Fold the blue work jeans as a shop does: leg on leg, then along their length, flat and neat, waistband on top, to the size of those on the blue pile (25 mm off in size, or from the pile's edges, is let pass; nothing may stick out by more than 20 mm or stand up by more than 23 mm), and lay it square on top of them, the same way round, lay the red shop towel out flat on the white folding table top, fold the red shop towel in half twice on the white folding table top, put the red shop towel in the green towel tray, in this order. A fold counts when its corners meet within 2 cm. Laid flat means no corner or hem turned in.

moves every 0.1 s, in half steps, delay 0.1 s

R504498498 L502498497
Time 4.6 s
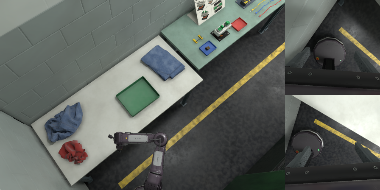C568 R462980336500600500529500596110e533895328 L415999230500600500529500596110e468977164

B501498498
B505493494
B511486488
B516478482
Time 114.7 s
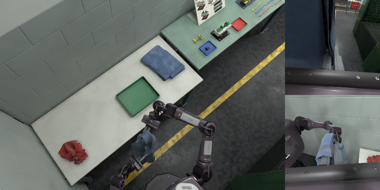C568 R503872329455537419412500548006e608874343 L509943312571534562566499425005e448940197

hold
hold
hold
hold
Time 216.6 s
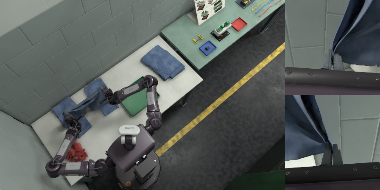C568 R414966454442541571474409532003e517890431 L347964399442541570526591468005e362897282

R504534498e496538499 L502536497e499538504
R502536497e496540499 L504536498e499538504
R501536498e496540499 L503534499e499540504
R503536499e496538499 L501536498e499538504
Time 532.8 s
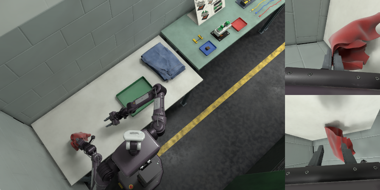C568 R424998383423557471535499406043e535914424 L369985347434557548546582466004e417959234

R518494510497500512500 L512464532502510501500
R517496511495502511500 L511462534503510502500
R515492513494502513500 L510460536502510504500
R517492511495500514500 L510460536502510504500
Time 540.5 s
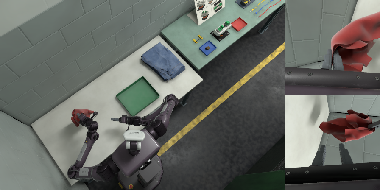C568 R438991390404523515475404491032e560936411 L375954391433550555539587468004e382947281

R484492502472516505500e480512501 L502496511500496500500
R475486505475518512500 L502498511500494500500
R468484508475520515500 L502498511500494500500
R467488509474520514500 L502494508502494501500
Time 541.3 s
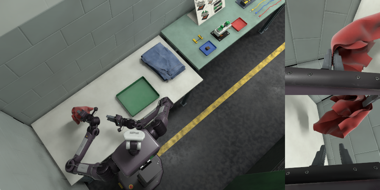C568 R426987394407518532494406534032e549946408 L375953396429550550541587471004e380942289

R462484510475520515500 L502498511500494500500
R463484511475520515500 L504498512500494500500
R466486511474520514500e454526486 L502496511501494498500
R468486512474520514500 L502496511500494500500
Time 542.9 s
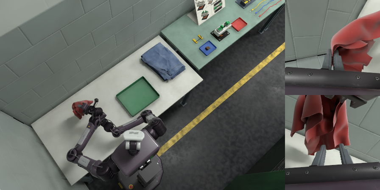C568 R396977405429521568556458572032e515966389 L375952407422550538545586478004e382937306

hold
hold
hold
L501498498
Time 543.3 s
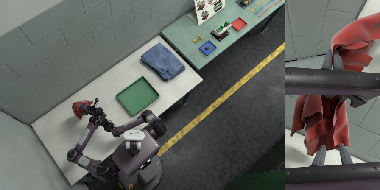C568 R397977405429521567556458572032e515966389 L375952407422550538545587478004e382937306

hold
hold
hold
hold
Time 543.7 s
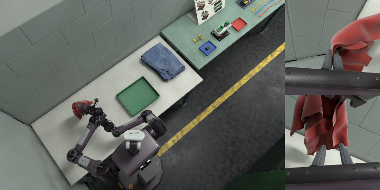C568 R397977405429521567556458572032e515966389 L375952407422550538545586478004e382937306

hold
hold
hold
hold
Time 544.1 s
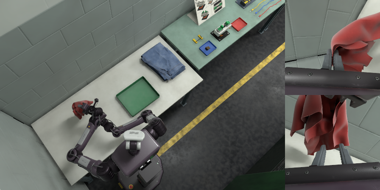C568 R397977405429521567556458572032e515966389 L375952407422550538545586478004e382937306

hold
hold
hold
hold
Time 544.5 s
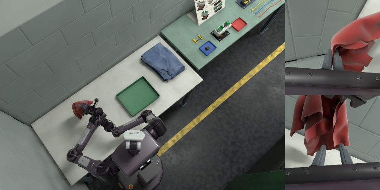C568 R397977405429521567556458572032e515966389 L375952407422550538545586478004e382937306

hold
hold
hold
R493502507e493494507
R485506519
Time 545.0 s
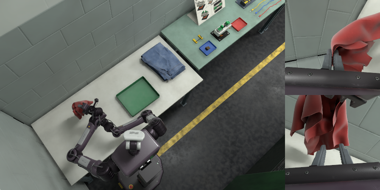C568 R396977405429521567556458572032e514966389 L375951407422550538545587478004e382937306

R481508521
R481508521
R481506521
R479506520
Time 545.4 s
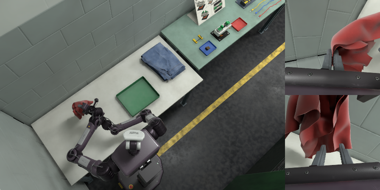C568 R392979410429521568556458571032e512965390 L375952407422550538545586478004e382937306

R483504518 L504498498502498501500
R490502515
R493502510 L503498499500500500500
R493502507500500500492
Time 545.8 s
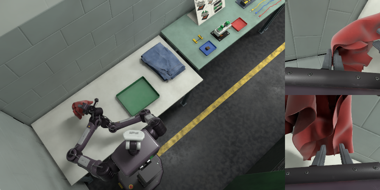C568 R388981414429521568556458571032e510964390 L375952407422550538545587479004e382936307

R497500505
R502498504500500500484
R505496503
R507494504500500500489
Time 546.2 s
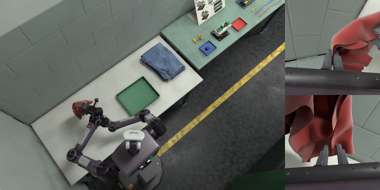C568 R387981416429521567556458572016e510964390 L375952407422550538545587478004e382936307

R507496504
R508496503500500500493
R506494502
R503494502
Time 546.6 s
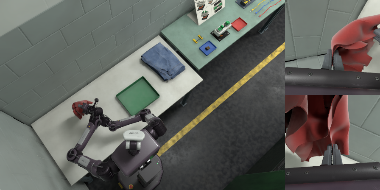C568 R388980417429521568556458572002e511964391 L375952407422550538545587478004e382936307

hold
hold
hold
hold
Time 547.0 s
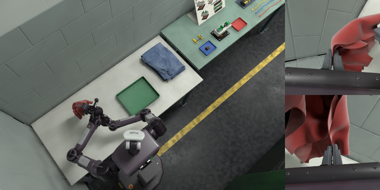C568 R388980417429521567556458572002e511964391 L375952407422550538545587478004e382936307

hold
hold
hold
hold
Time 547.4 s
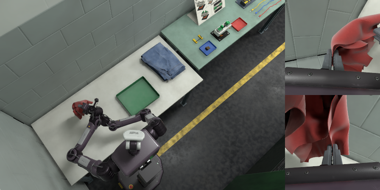C568 R388980417429521567556458572002e511964391 L375952407422550538545587478004e382936307

hold
R504498498
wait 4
R509490504507496493500e508490517 L501498498500504500500
R518482510515492486500 L501498498498508499500
R521480512516492484500 L501500498498510499500
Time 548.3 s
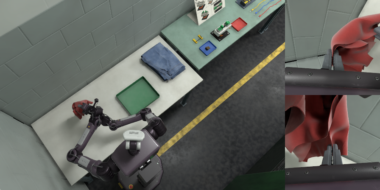C568 R389979418429521567552453571002e512963392 L375952407423550539545586477004e382937306

R519480511516492484500 L503502499498510499500
R517480511517492482500 L501502498501508498500
R513480509517492482500 L501500498501508498500
R512482508515492481500 L501500498498510499500
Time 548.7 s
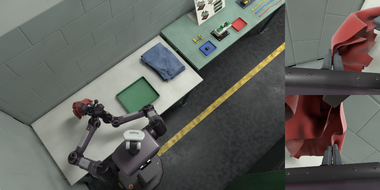C568 R393974421427523565539437566002e518959400 L375952407427552545544585473004e383942302

R513482509517492482500 L502502497498510499500
R514480507516492484500 L504502498500508500500
R512480503516492484500e513478523 L504500498500510500500
R511480505517492482500 L504498498498510499500
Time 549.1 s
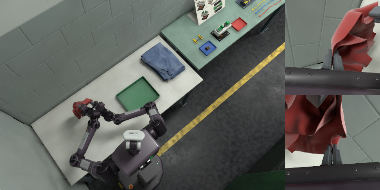C568 R395971422427524563528426561002e521956403 L375953407431553549543585469004e385946299

R510480507515492481500 L504500498498508499500
R510480507515492481500 L503500499500508500500
R512480508517490482500 L500500500500510500500
R509478504516490484500 L501500498499510497500
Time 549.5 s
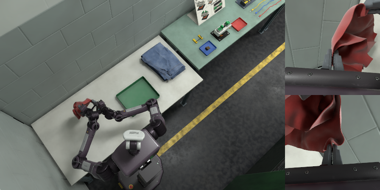C568 R397967424426527562513416552002e523951408 L375953407435554553541584465004e388951297

R511478502516492484500 L501500498499510497500
R509478501517492482500 L501500498500510500500
R508480503515492481500 L501500498500510500500
R506480502515492481500 L501500498498508499500
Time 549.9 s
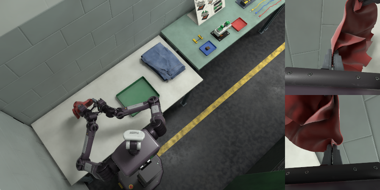C568 R399962425426529560498409542002e526947411 L375954407440555558540583462004e394958294

R503478502516492484500 L503500499498508499500e537526506
R503478499516492484500 L504500498500510500500
R504478498517492482500 L504502498500508500500
R504478498517492482500 L502502497498508499500
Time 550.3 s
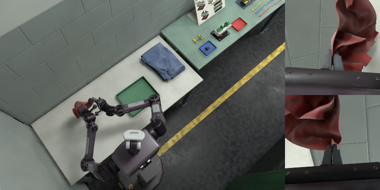C568 R400957426426532560482406528002e528943414 L375954408445556562537583458004e402964294

R504482498514492483500 L501500496498508499500
L502500497500506500500
R501496498502498497500
hold
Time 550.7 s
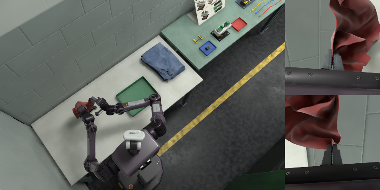C568 R400955426427534559473406522002e528942414 L375955407448557564536582456004e407967294

hold
hold
hold
R501498496 L502498497
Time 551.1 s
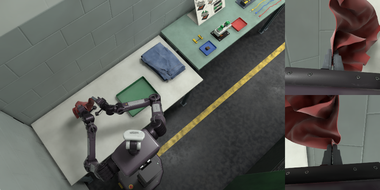C568 R400955426427535559473406521002e528942414 L375955407448557564536582456004e407967293

hold
hold
hold
hold
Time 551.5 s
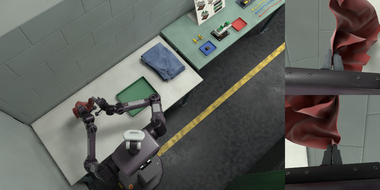C568 R400955426427535559473406521002e528942414 L375955407448557564536582456004e406967293

hold
hold
R501496498 L501498498500500500535
R503494499
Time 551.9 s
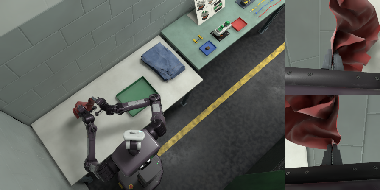C568 R400955426427535559473406521002e528942414 L375955407448557564536582456004e407967293

L502498494
R503494499 L501498488
R501490498 L500496478498504499500
R501488496499500497500 L500496468495508497500
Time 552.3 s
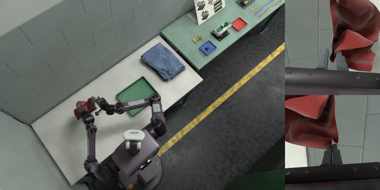C568 R400954427427534559473406521002e528942414 L375955406449557564536582455026e407968293

R501486496498500496500 L503496461495508497500
R502482497498500496500 L502494458497508498500
R502482497498500496500 L500496457495508497500
R501482498497500498500 L499498458495508497500
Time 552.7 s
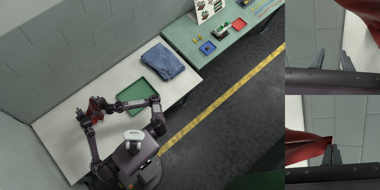C568 R400950426428537558470407523002e527944413 L375954397454561565535579450039e418973291

R499482497497500498500 L500502461495510497500
R499482497498500496500 L501508467495508497500
R502488497 L500506478498504499500
hold
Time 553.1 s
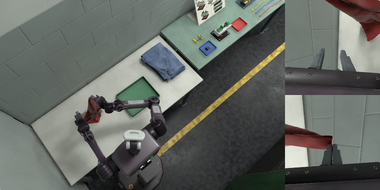C568 R400947426429540557468408525002e525947411 L375955390460564566533577445039e433976293

hold
Le491498513
Le489496517
Re496498502
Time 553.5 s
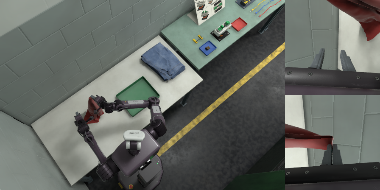C568 R400947426429540557468408525002e525947411 L375955390460564566533577445039e434976293

Le487494523
Le489492524
L504498498501500498494e484490528
R501492496498500499500 L505506489503504499500
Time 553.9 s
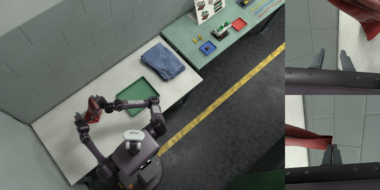C568 R400947426429540558468408525002e525947411 L375955390460564566533577445039e433976295

R499484494498500496500 L504518476508508503500
R500476493498500496500 L509528470511510505500e507512440
R502472489498500496500 L511534466511512505500e492510415
R501470491498500496500 L512536467512512503500
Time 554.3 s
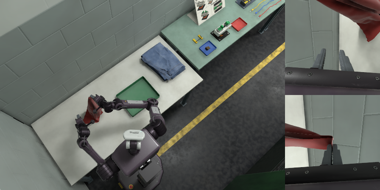C568 R400943425430543557466410526002e522950409 L376960385463559572528581448033e434977289

R500470493498500496500 L516536470512512503500e499500405
R499472494497500498500 L516536472512512503500
R499472497497500498500 L514534473511510505500
R499472497498500496500 L512534472511510505500
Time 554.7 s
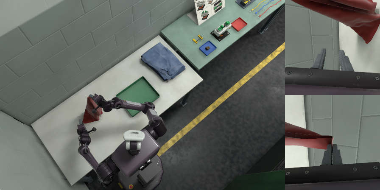C568 R399937424430546555464411528002e515955403 L379968379468551580521586453033e434978269

R501472496498502496500 L512532472513512506500
R502472494498502496500 L512532472514512505500
R502472494498500496500 L510534471512510503500
R502474494498500496500 L512536472511510505500
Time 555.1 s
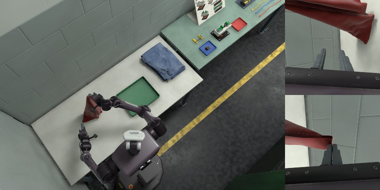C568 R399931423432549555462413530002e506958397 L381976373473542587514591460033e441975255

R500476493498500496500 L512536475511512505500
R500474493497500498500 L514534476511512505500
R502472494497500498500 L514534476511510505500
R502478494498500496500 L512524482509508504500e517494490
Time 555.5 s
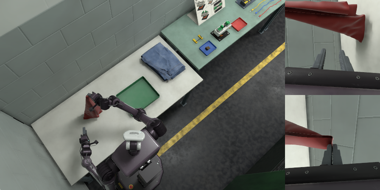C568 R398925422433552553459415532002e496958389 L384985366480533592507595468033e448971245

L508510491
hold
hold
R504498501
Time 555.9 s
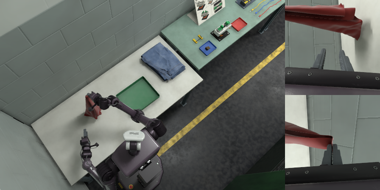C568 R398924421434553553458415533002e494958387 L385986365482531593506595470033e449971245

hold
hold
R506498499 L503496499
R506498502
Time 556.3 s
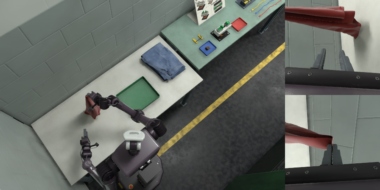C568 R398924421434553553458415533002e494958387 L385986365482531593506595470033e449971245

L503498502
hold
hold
hold
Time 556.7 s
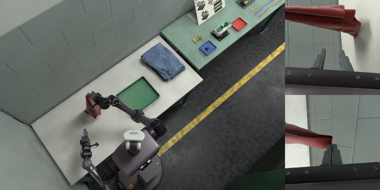C568 R398924422434553553458415533002e494958387 L385986366482531593506595470033e449971245

hold
hold
hold
hold
